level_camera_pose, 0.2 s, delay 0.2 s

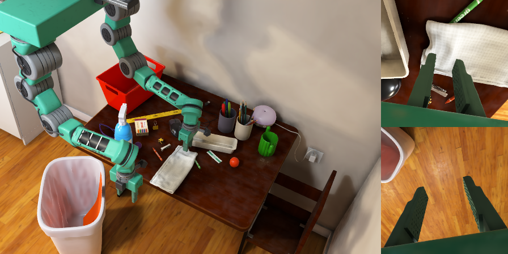R -143 1285 904, 0 100 0, 88 0 -48, 55. L 87 1380 1248, -1 100 -2, -49 -3 -87, 26. Base. Camera 2184, 5 70 71, 100 -7 0
R464821476500600500588500452055 L522845562499600498451497413026 B500500500

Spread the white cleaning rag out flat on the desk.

L524854568495600491452490413026
